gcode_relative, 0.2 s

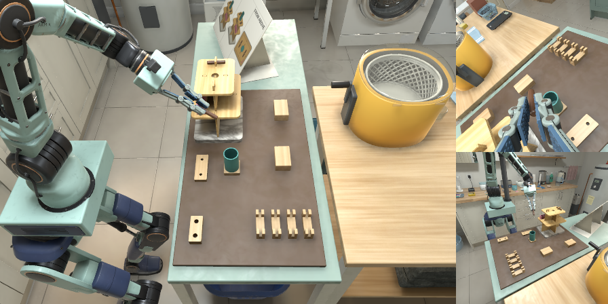R 382 213 263, 75 -20 -63, -42 -88 -21, 11. Base. Camera 515 -478 953, -6 61 -79, 100 3 -5

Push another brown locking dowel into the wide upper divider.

G91 G1 X-15.3 Y30.4 Z3.0 A-3.7 B-4.1 C5.7 S0.0
